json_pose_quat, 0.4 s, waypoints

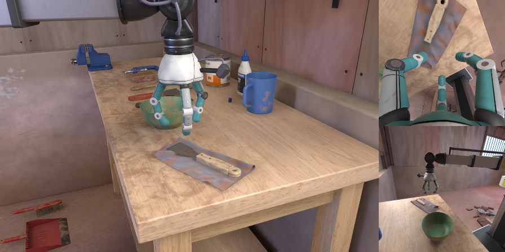R 769 -275 119, 0 0 -100, -92 -38 0, 63, tips 0 -40 146, 34 20 147, -34 20 147. Camera 575 -876 378, 30 87 -39, 94 -34 -3
{"arm": {"position": [0.769, -0.275, 0.119], "rotation": [0.001, 0.832, -0.555, 0.002], "gripper": 0.063, "thumb": [0.000, -0.040, 0.146], "index": [0.034, 0.020, 0.147], "middle": [-0.034, 0.020, 0.147]}}

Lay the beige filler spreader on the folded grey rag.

{"arm": {"position": [0.671, -0.266, 0.119], "rotation": [0.002, 0.832, -0.555, 0.001], "gripper": 0.070, "thumb": [0.000, -0.042, 0.146], "index": [0.037, 0.021, 0.147], "middle": [-0.037, 0.022, 0.147]}}
